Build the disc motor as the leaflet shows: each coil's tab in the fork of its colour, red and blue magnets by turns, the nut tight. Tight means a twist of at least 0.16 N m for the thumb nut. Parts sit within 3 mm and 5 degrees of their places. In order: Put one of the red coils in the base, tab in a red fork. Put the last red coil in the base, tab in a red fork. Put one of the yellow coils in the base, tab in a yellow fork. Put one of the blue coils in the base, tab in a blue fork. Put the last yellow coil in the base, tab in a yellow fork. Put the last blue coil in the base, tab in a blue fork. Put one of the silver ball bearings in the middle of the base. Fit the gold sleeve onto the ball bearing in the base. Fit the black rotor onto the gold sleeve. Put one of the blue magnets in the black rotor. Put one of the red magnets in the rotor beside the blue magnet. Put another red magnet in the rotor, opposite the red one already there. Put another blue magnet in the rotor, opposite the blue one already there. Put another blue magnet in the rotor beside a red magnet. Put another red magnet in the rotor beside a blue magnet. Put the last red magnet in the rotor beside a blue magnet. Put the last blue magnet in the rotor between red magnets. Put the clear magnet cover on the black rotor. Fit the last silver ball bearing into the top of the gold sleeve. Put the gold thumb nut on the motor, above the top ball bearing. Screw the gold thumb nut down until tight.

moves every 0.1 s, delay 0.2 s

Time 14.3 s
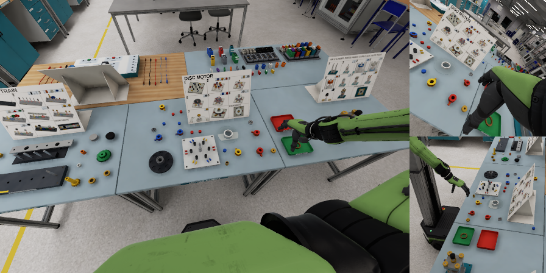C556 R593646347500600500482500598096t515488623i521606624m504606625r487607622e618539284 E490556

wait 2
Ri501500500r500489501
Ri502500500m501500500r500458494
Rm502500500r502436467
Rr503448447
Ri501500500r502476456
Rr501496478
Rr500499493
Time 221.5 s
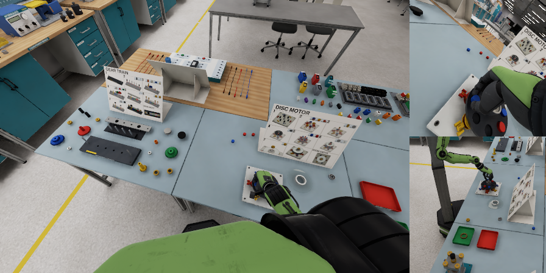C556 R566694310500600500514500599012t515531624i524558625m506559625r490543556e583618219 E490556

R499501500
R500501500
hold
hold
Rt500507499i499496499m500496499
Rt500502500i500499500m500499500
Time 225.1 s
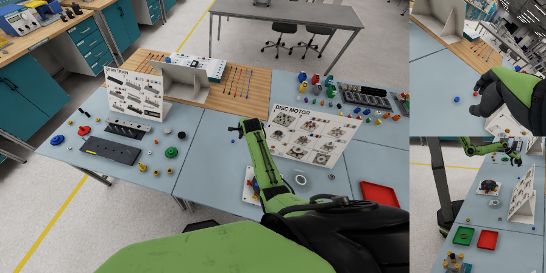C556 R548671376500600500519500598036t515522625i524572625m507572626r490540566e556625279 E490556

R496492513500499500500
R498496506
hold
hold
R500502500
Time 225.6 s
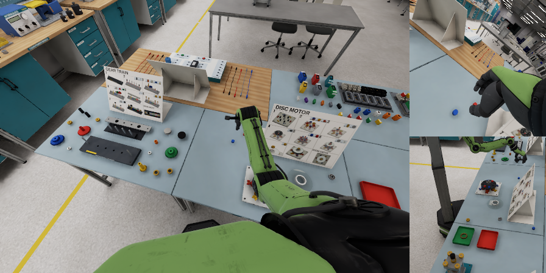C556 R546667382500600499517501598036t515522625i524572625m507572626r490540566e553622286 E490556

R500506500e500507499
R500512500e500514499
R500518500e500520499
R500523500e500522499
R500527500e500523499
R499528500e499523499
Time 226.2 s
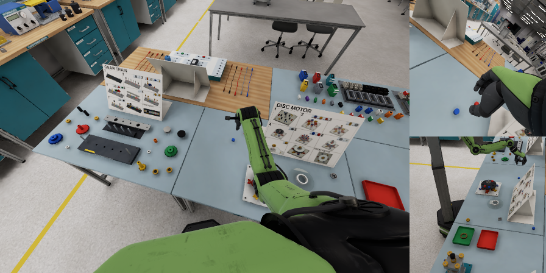C556 R546667382500600499517500598036t515522625i524572625m507572626r490540566e553623286 E490556

R499524500e500522499
R500521500e500521499
R500520500e500521499
R500520500e500521499
R500520500e500521499
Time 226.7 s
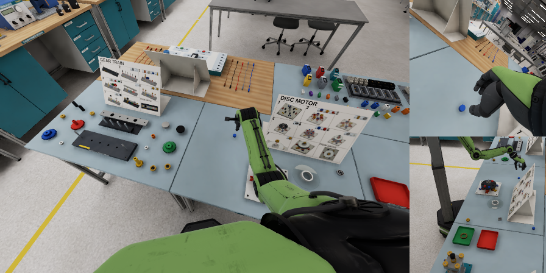C556 R546669382500600499517501599036t515522625i524572625m507572626r490540566e553623285 E490556

R500521500e500521499
R499522500e500521499
R499521500e500521499
R500520500e500521500
R500519500e500521500
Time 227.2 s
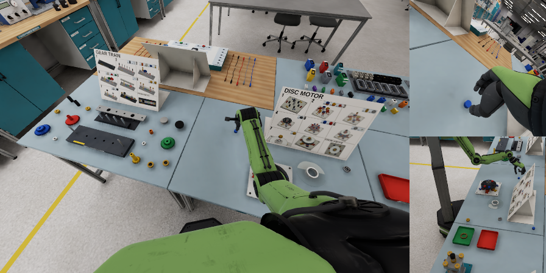C556 R545669382500600499517501599036t515522625i524572625m507572626r490540566e553623285 E490556

R500517500e500521500
R500512500e501518500
R500506500
hold
hold
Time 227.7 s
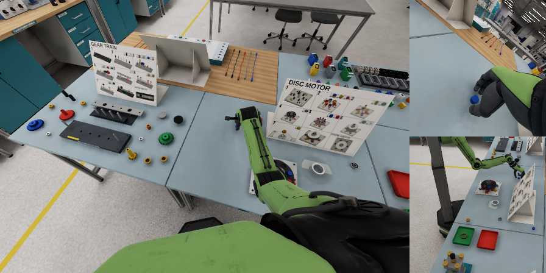C556 R546667382500600500517500598036t515522625i524572625m507572626r490540566e553622285 E490556

hold
hold
R499502500
R499502500t500506500i500496500m500495500
R499501500t500507500i500495500m500494500
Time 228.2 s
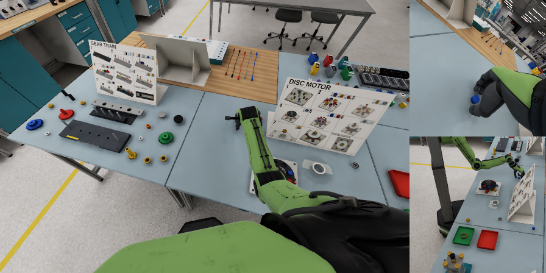C556 R545667382500600499517501598036t515522625i524572625m507572626r490540566e553622285 E490556

Ri500495500m500494500
Rt500505500i500495500m500494500
Rt500505500i500495500m500494500
Ri500495500m500494500
Rt500505500i500495500m500494500
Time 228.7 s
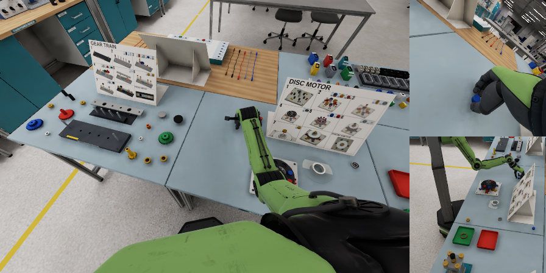C556 R545668382500600499517501599019t515530625i524565625m507563626r490540566e553622286 E490556

Rt500500499i500495500m500499499
Ri500495500
Ri500494500
Ri500496500
Rt500506499i499498499m500497499
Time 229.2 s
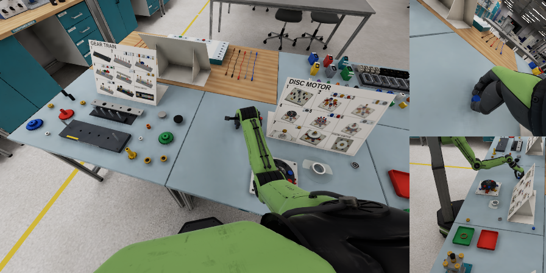C556 R545668382500600499517501599015t515530624i524558626m507561625r490540566e553622286 E490556

Rt501510498i499498498m500495498r500500497
hold
R501496499t501510498i499496499r500500497
R503491497500502500500i499496499r500500497
R508488491500504501500m499495498
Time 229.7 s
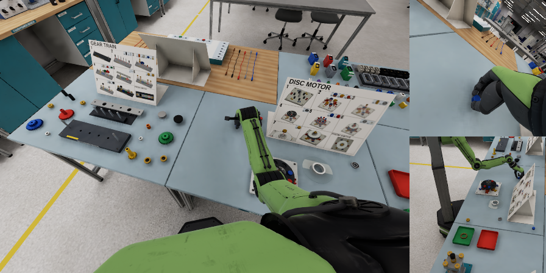C556 R545667382500600499517501598012t515532624i524558625m507561625r490540563e553622285 E490556

R513487484500507501500r500500497
R518488477500509501500
R520490472500510501500t501510497i499495498r500501497
R520491469500511501500t501511497m500494498
R519491468500511501500t501512496i499494498m500493498r500501497
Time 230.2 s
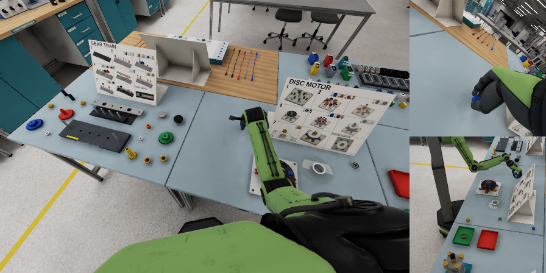C556 R553661373498600500530501595012t515532624i524558625m506561625r490541559e561624277 E490556

R519491469500511501500t501513496m500493497r500501498
R518491469499511500500
R518491468499511500500r500501499
R518490467500511500500
R517489466500511499500
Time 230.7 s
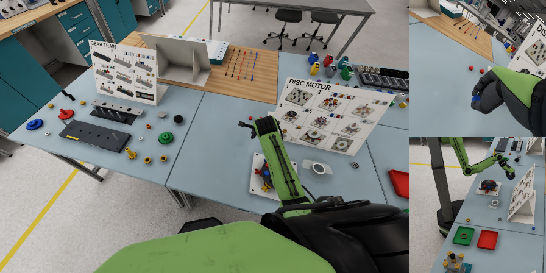C556 R563656356497600501550501587011t515532624i524557625m506561625r490542556e573625264 E490556

R516490466499511499500
R516493467499511499500
R515496469499511499500
R512497473499510499500
R509498477499508499500
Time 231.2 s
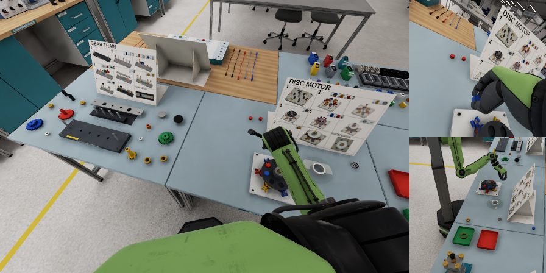C556 R572651338499600501567500575011t515532624i524557625m506561625r490543556e587620252 E490556

R507499481499507499500t500510497i499495498
R507500484499506499500t500508498i499496499m500495498
R506501486500505499500
R505502487500503500500i499497499
R504503489500503500500t500509497
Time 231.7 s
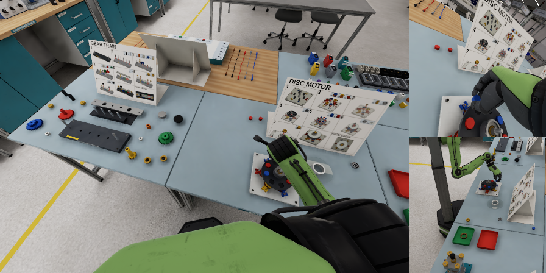C556 R577651327500600500576500566012t515532624i524557625m507560625r490543556e593616245 E490556

R503504492
R502504495499501500500
R501504496
R501503497
R500502498
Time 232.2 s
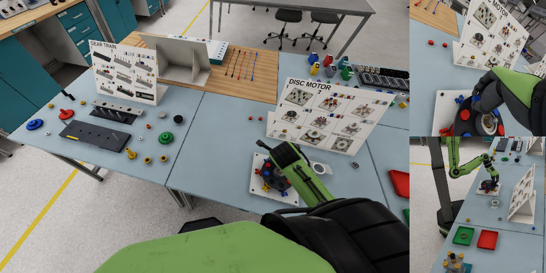C556 R578653323500600500578500563012t515532624i524557625m507561625r490543556e595614242 E490556

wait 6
R499500500
hold
hold
hold
R500500500
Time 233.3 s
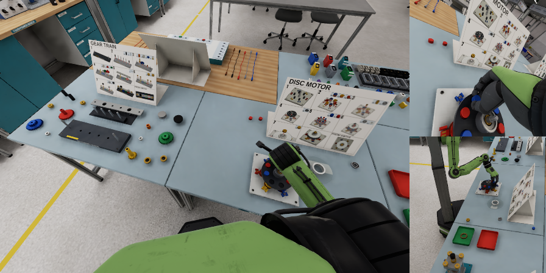C556 R578653323499600500577501563012t515532624i524557625m507561625r490543556e595614241 E490556

R500500501
R501501501500499500500
R500501501
R500501501500499500500
R500502501
R500502501500499500500
hold
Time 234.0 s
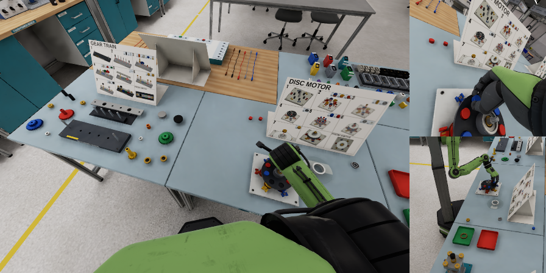C556 R579654323500600500577501564012t515532624i524557625m507561625r490543556e595614241 E490556

R500501500500499500500
hold
hold
hold
R500501500
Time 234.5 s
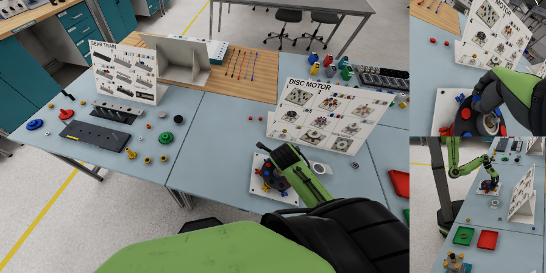C556 R579655324500600500576500565012t515532624i524557625m507560625r490543556e596614241 E490556

R500501499
R500501499
R500501499
hold
hold
hold
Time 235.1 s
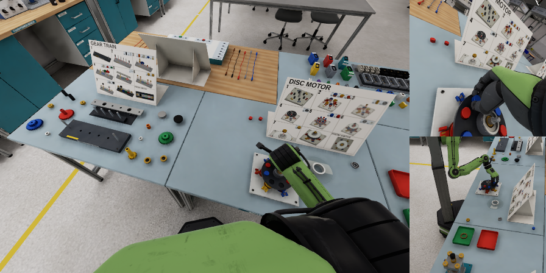C556 R579655323499600500576501565012t515532624i524557625m507561625r490543556e596614241 E490556

Rt500504499i500498499m500497499
Rt500499500i500499500m500499500
Rt500498500i500502500m500502500
Rt500498500i500503500m500503500
Rt500498500i500504500m500503500
Rm500502500
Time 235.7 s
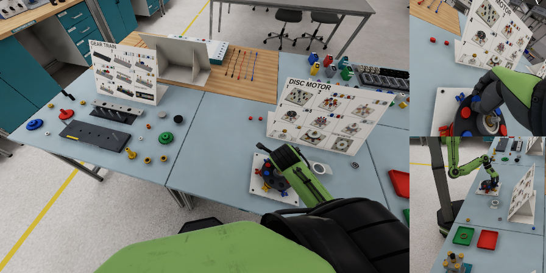C556 R579655323500600500576501565015t515530624i524559625m507562625r490543556e596614241 E490556

Rt500498500i500501500m500502500
Rt500498500m500501500
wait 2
R500500500500499500500
R499500500500498500500
R498500499500498500500
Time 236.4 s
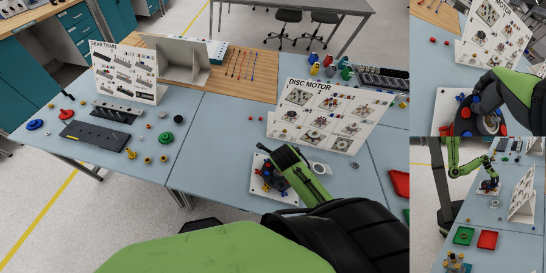C556 R579655323500600500575501566020t515528624i524561625m507564625r490543556e596614241 E490556

R497499499500497500500
R495499499500496500500
R494499499500496500500
R494499498500495500500
R494500497500495500500t501499500
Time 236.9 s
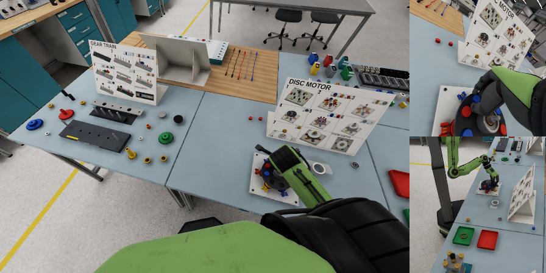C556 R577655323500600500571501570020t514528624i524561625m507565625r490543556e595614240 E490556

R493500497500494500500
R492501497500494500500
R492500497500494500500
R493499497500494500500
R493499496500495500500t501500500
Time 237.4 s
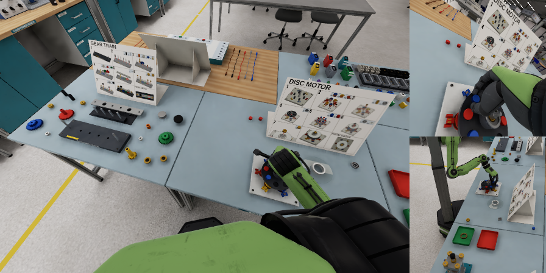C556 R573655321500600500563500578020t515528624i524561625m507565625r490543556e595614237 E490556

R493500495500495500500
R494500495500495500500
R494500495500495500500t500500501
R495500495500495500500
R495501493500496500500t499500500
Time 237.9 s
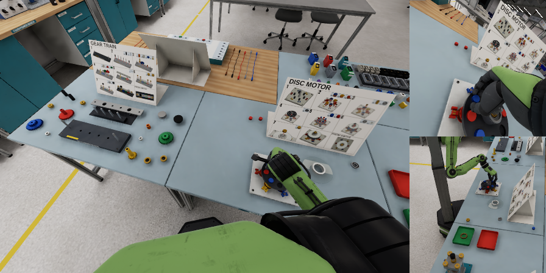C556 R570655319500600500555500583020t516528624i524561625m507565625r490543556e595614234 E490556

R496501493500496500500
R496501493500496500500
R496500493500496500500
R496500493500496500500t500501500
R497500493500497500500
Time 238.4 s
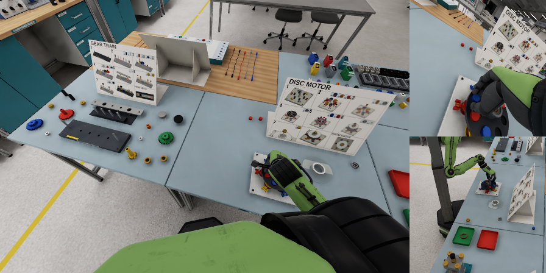C556 R568655315500600500548500587020t515528624i524561625m507565625r490543556e597612230 E490556

R497500493500497500500
R498500493500497500500i499500500
R498501493500497500500m500499500
R499501493500497500500
R500500493500497500500
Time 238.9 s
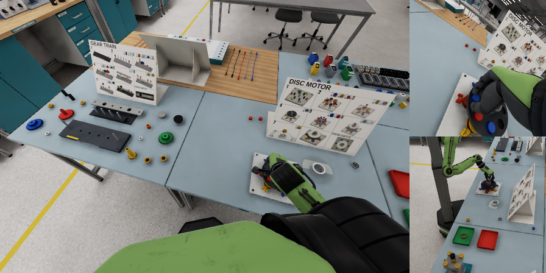C556 R566655312500600500543500590019t515529624i524562625m507565625r490543556e599609227 E490556

R500500495
R499501497500499500500
R499501497500499500500
Ri500499500
hold
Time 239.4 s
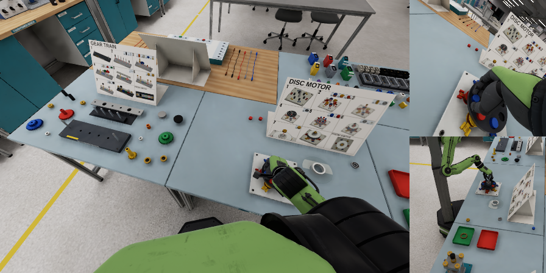C556 R566655309500600500540500592019t515529624i524562625m507565625r490543556e601606225 E490556

hold
hold
R500495501i501500500
R501490503501501499500
R501488512503501499500i500501500
R500488522505501499500t500496500i500507500m500504500r500498505
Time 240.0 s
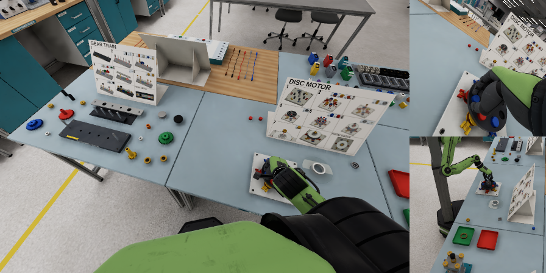C556 R566653309500600500540500592018t515529624i524561625m507564625r490543556e602606226 E490556

R500491531505500498500t500493500i499510500m500507500r500499505
R500495538505498498500r500500506
R500498541505497498500r500499506
R501499542505497498500
R501499542505498498500
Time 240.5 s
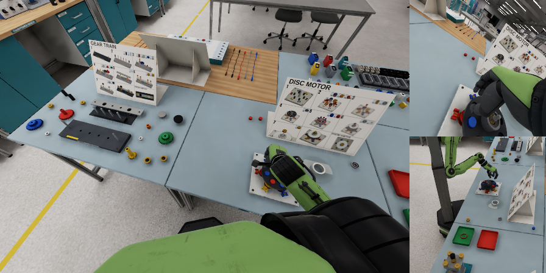C556 R566649325503600508539491592032t515523624i524570625m507571625r490542561e596614237 E490556

R501499541504498498500t500500501r500500501
R501499541503498498500r500500501
R502501541502498498500
R503501541
R503501542501499499500
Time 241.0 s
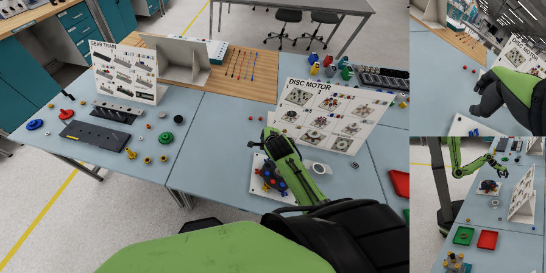C556 R567649348506599515534484593034t515522625i523571625m507571625r490540566e585621252 E490556

R503502542501499499500
R503504541500499499500
R505505541498499498500
R507506540497499498500
R509508536497500499500
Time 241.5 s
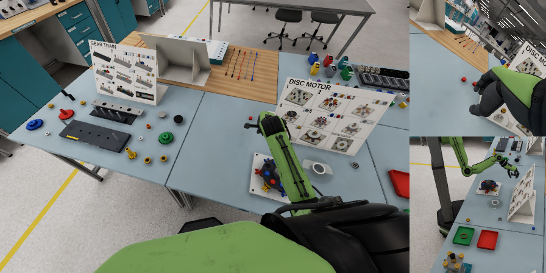C556 R568651370507599515532484593033t515522625i523571625m507571625r490540566e574622272 E490556

R511510532497501499500
R512512527496501499500
R512513522496501499500
R511513517496501499500
R510512514496501499500
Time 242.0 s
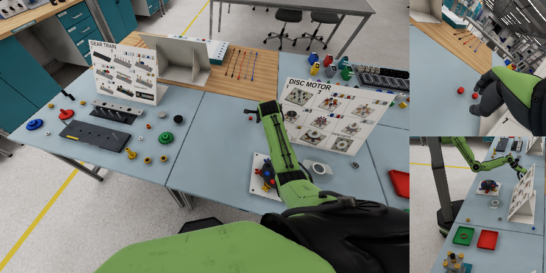C556 R573657388509599507532490594033t515522625i523571625m507571625r490540566e567616289 E490556

R510510511497501500500
R509509509497501500500
R508509506
R506508504498500500500
R505507502498500500500
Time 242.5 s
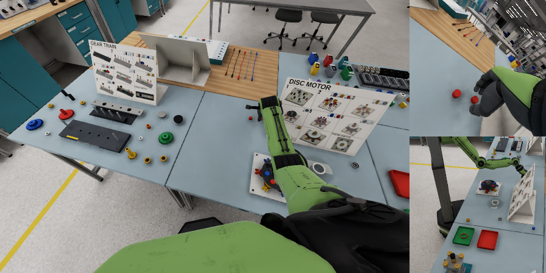C556 R578663394510600500534497594033t515522625i523571625m507571625r490540566e565611298 E490556

R503506502498500500500
R502506501
R502505501499500500500
R501504500
R500502500
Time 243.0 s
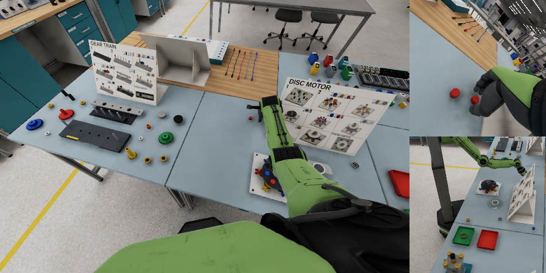C556 R580667395510599497534500594033t515522625i523571625m507571625r490540566e564608301 E490556

R500501500
hold
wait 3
Rt500506500i500495500m500495500
hold
Rt500506500i500495500m500495500
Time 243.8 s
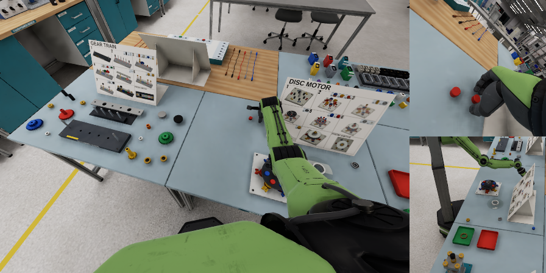C556 R580668396510599496534500594033t515523625i523571625m507571625r490540566e564608301 E490556

Rt500506500i500495500m500495500
Rt500505500i500495500m500495500
Rt500505500i500495500m500495500
Rt500506500i500495500m500495500
Rt500501500i500495500m499500500
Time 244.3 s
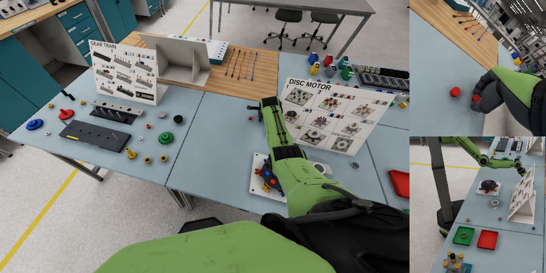C556 R580668396510599496534500594016t515531625i523562625m507563626r490540566e564608301 E490556

Rt500505499i500499500m499498499
Rt501510496i499497498m499495497r500500498
Rt501513496i499496498m500494497r500500497
hold
Ri499495499m500493498r500500497
